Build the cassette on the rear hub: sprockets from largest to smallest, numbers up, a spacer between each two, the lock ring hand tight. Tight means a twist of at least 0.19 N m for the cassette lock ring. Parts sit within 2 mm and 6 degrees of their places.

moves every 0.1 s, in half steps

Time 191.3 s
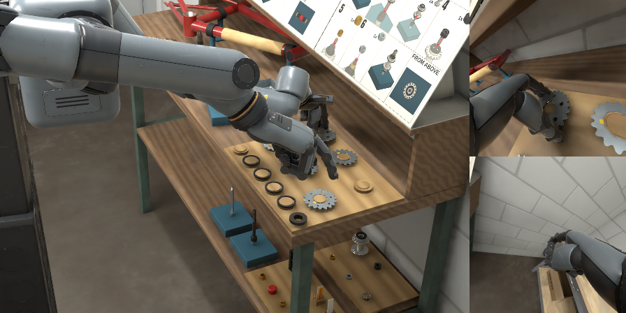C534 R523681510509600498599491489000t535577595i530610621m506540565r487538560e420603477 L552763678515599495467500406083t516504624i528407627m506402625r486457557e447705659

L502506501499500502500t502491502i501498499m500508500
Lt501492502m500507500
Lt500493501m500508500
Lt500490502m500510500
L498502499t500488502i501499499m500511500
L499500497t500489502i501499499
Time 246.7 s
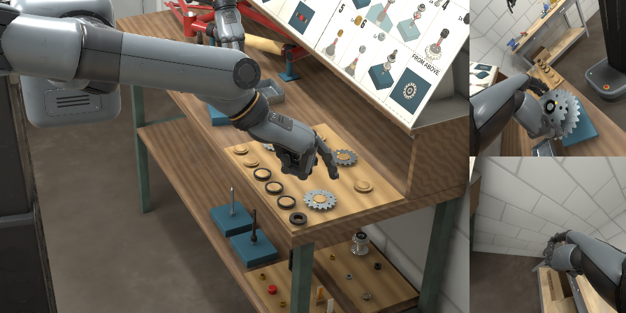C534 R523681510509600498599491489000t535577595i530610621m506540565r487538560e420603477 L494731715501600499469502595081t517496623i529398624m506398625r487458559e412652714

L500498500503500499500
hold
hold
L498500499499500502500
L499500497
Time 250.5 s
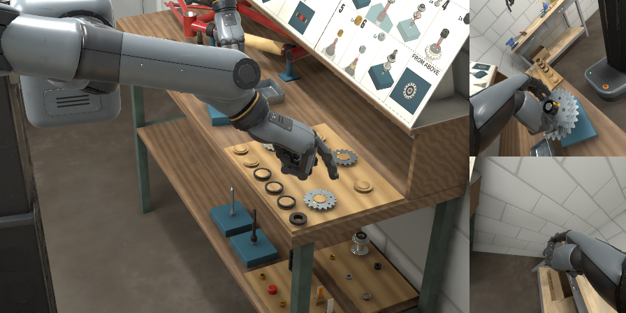C534 R523681510509600498599491489000t535577595i530610621m506540565r487538560e420603477 L493733715501600499469501595054t517482623i527411625m506413625r487460567e412652714

Lt500498500i500504500m500505500
Lm500505500
Lt500498500i500504500m500505500
Lt500498500i500504500m500505500
Lt500512500i500498500m500494500
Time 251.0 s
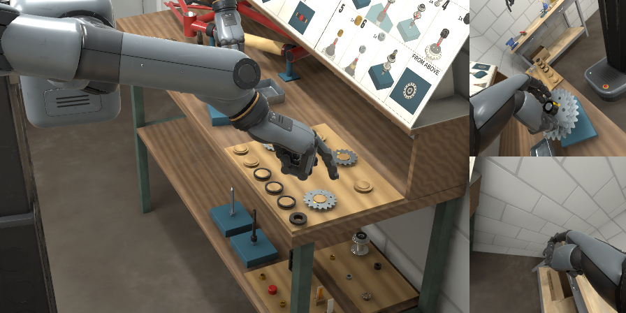C534 R523681510509600498599491489000t535577595i530610621m506540565r487538560e420603477 L493733715501600499469501595045t517480624i527417625m506421625r487460567e412652714

L500496500t500514500m500492500
L501490498
L501482498t500505500
L501476498502498501500
L502472496502492501500
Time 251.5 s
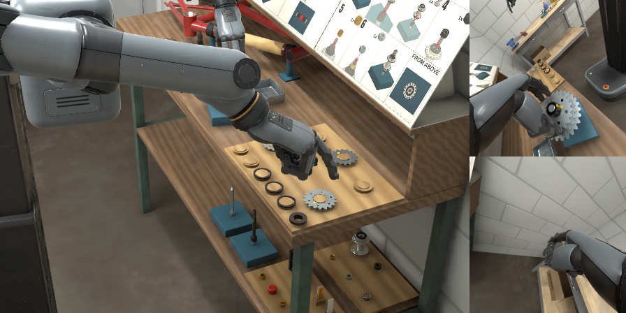C534 R523681510509600498599491489000t535577595i530610621m506540565r487538560e420603477 L494729715501600500469500595064t516494624i527414625m506413625r487460567e412650714

L503478495500490500500
L501488498
hold
hold
hold
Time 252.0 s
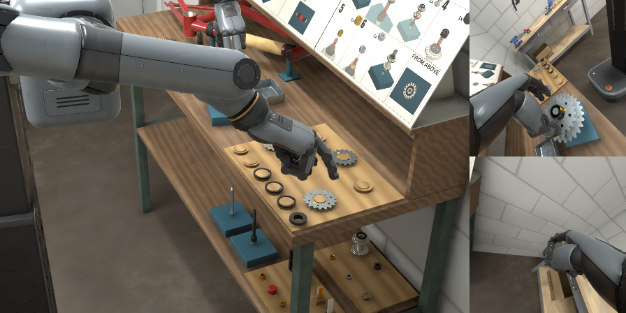C534 R523681510509600498599491489000t535577595i530610621m506540565r487538560e420603477 L494726714501600500465500594064t516494624i527414625m506413625r487460567e410647714

L503502488500496500500
L508500473500488500500t500499500i500499500
L513500459500482500500i500500499
L516502448500478500500i500499500
L518508438500472500500i500501500
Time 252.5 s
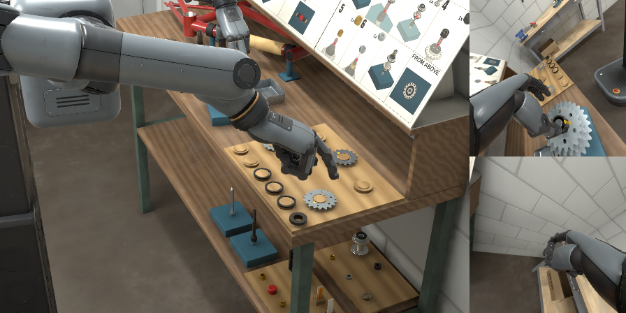C534 R523681510509600498599491489000t535577595i530610621m506540565r487538560e420603477 L496727706500600500453500588063t517493624i527413625m506413625r487460567e409645714

L520510434500470500500
L522514431500470500500i500501500m500501500
L522518431500468500500m500501500
L521522428500468500500t500496500i500502500m500502500r500500499
L521524428500468500500t501500500i500500499m500501500r500500501
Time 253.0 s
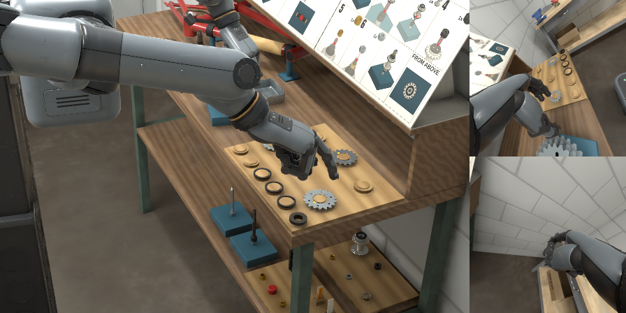C534 R523681510509600498599491489000t535577595i530610621m506540565r487538560e420603477 L502731687499600500430499571062t517492624i527414625m506414625r487460566e409644714

L521530428500470500500t500499500i500501500r500500501
L522534426499470497500
L522538426499468497500
L520538425501468498500
L522536426501468498500
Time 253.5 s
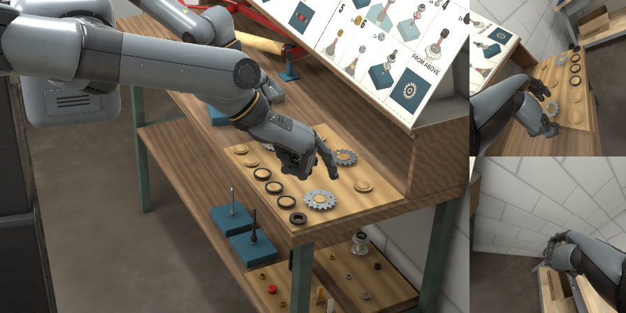C534 R523681510509600498599491489000t535577595i530610621m506540565r487538560e420603477 L506739668499600499413499550060t517492624i527415625m506415625r487460567e410663712

L523534429500468500500
L522532431502468501500
L522532431502468501500
L521538432501468498500t500496500i500502500m500502500r500500499
L520544434501470498500t500499500i500501500m500501500
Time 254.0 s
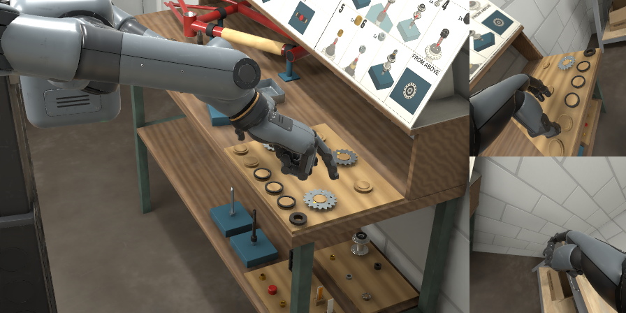C534 R523681510509600498599491489000t535577595i530610621m506540565r487538560e420603477 L513749647499600498402499519059t517491624i527416625m506415625r487460567e412691696

L516548443502474501500
L512546457502480501500
L508540473500488500500
L507530486500494500500
L503516495501496498500e505506494
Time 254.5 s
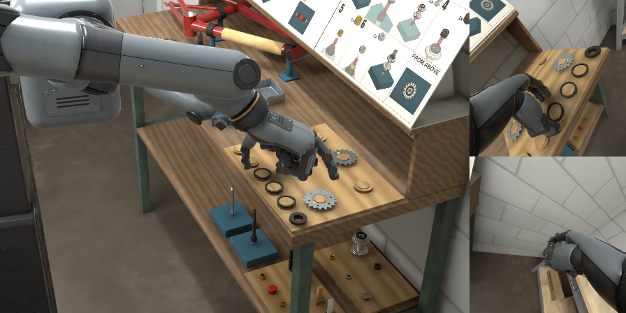C534 R523681510509600498599491489000t535577595i530610621m506540565r487538560e420603477 L516760636498600499400498503058t517490624i527416625m506416625r487460566e415703682

L501504498
L499500502500500500500
hold
L500500500
hold
L500504500
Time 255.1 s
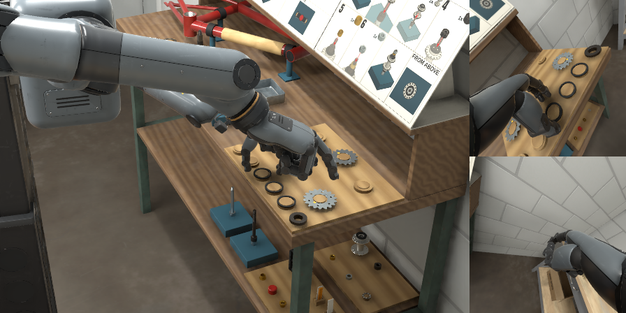C534 R523681510509600498599491489000t535577595i530610621m506540565r487538560e420603477 L516761636499600499400499502058t517490624i527416625m506416625r487460566e415703683

L500510500
L501512498
L501512498
L500510500
L500506500
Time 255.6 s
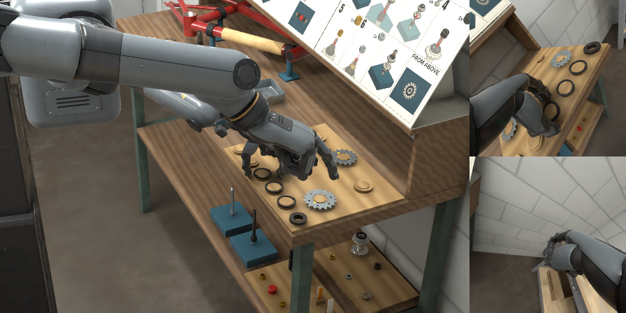C534 R523681510509600498599491489000t535577595i530610621m506540565r487538560e420603477 L516764636499600499400499502058t517490624i527416625m506416625r487460566e416703682

hold
L500502500
Lt500498500i500503500m500503500
Lt500496500i500505500m500505500
Lt500496500
Lt500496500i500505500m500505500
Lt500496500i500505500m500505500
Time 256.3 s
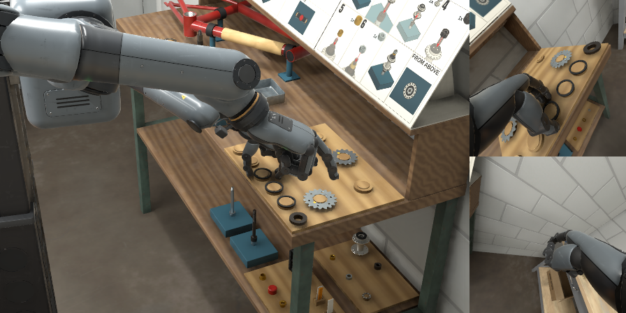C534 R523681510509600498599491489000t535577595i530610621m506540565r487538560e420603477 L516764636499600499400499502049t517486624i527420625m506421624r487460566e416703682

Lt500496500i500505500m500505500
Lt500501500i500505500m500505500
Li499505500m500505500
Li499505500m500505500
Li499506500m500505500
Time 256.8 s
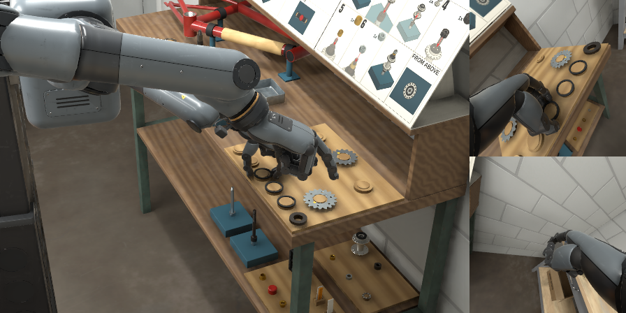C534 R523681510509600498599491489000t535577595i530610621m506540565r487538560e420603477 L516764636499600499400499502042t517486624i526426625m506429625r487460566e415703682

Li499506500m500505500
Li499506500m500501500
Li499507500m500499500
Li499507500
L499502502t500496500i500503499m500501500
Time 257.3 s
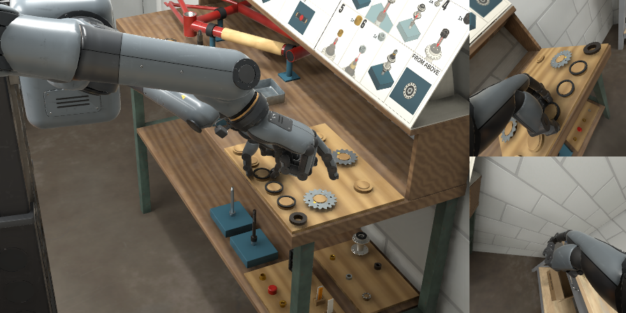C534 R523681510509600498599491489000t535577595i530610621m506540565r487538560e420603477 L516764636499600499400499502040t517488624i525432626m506431625r487460566e415703682

Lt501492499i500504498m500504499r500500499
Lt501490499i500504498r500500497
L502500501i500505499m500504499
Lr500500497
Lr500500497
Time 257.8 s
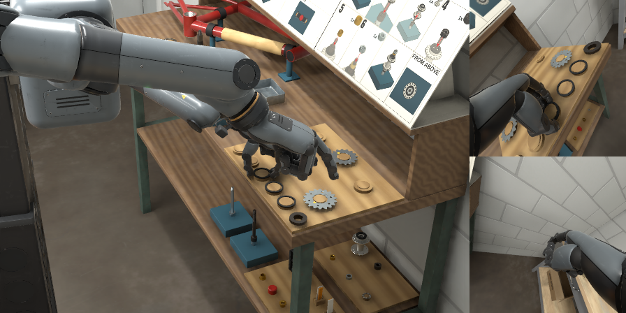C534 R523681510509600498599491489000t535577595i530610621m506540565r487538560e420603477 L516764636499600499400499502037t517486624i525432625m506432625r487460563e416703682

L503500499r500500497
hold
L502498501r500499498
L502496501
L502492501
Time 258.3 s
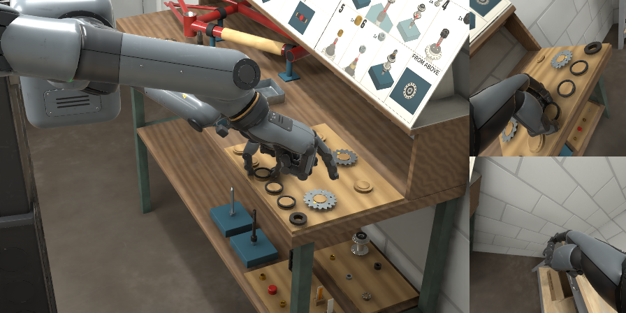C534 R523681510509600498599491489000t535577595i530610621m506540565r487538560e420603477 L517763636499600499400499502037t517486624i525432625m506433625r487459559e416703682

L500488500r500499498
L498486499
L498488499
L499492502
hold
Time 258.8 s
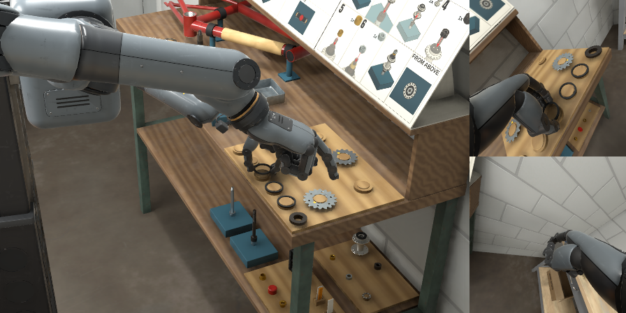C534 R523681510509600498599491489000t535577595i530610621m506540565r487538560e420603477 L517760636499600499400499502037t517486624i525432625m506433625r487458558e416703682

hold
hold
L500486500
L499470502
L496452509
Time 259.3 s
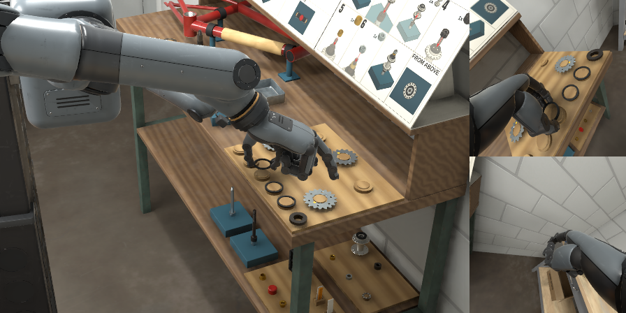C534 R523681510509600498599491489000t535577595i530610621m506540565r487538560e420603477 L517756636499600499400499502037t517486624i525432625m506433625r487458558e416702683

L493440519
L491434533
L488434548
L483440558
L480446566
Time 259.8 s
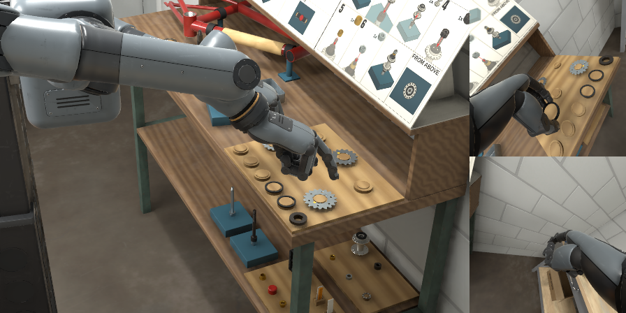C534 R523681510509600498599491489000t535577595i530610621m506540565r487538560e420603477 L513739648499600499400499502037t517486624i525432625m506433625r487458558e412694693

L477452571
L476460575e462438544
L475466577
L476472579
L475478581
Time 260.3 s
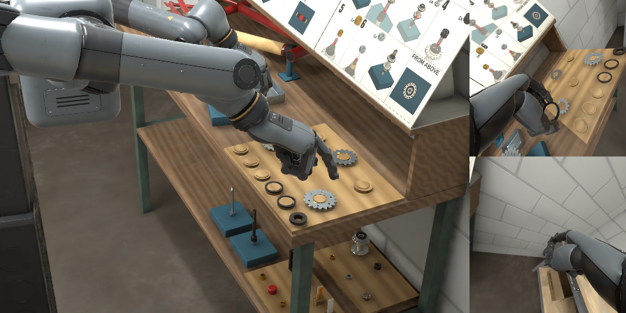C534 R523681510509600498599491489000t535577595i530610621m506540565r487538560e420603477 L507729669499600499400499502037t517486624i525432625m506433625r487458558e401678704

L476482579
L475484581
L476484584
L476488584
L474494583
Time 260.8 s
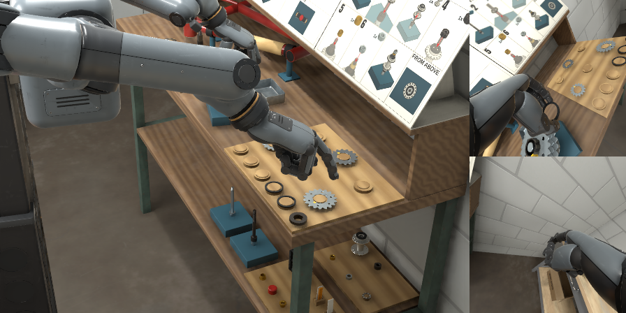C534 R523681510509600498599491489000t535577595i530610621m506540565r487538560e420603477 L500725692499600498400499503037t517486624i525432625m506433625r487458558e391661708

L477500582
L477504580
L479510572
L482518560
L488526539
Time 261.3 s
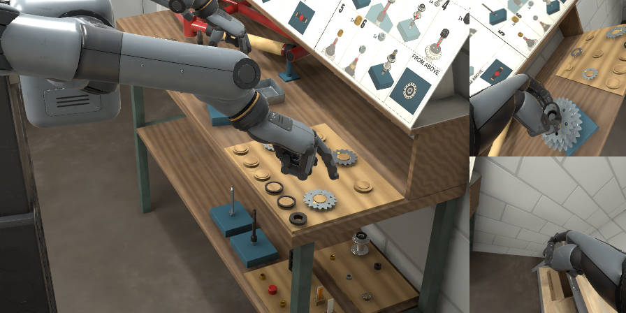C534 R523681510509600498599491489000t535577595i530610621m506540565r487538560e420603477 L496727710499600498400499503037t517486624i525432625m506433625r487458558e388651709

L495526520
L498516508
hold
hold
hold
L501504498
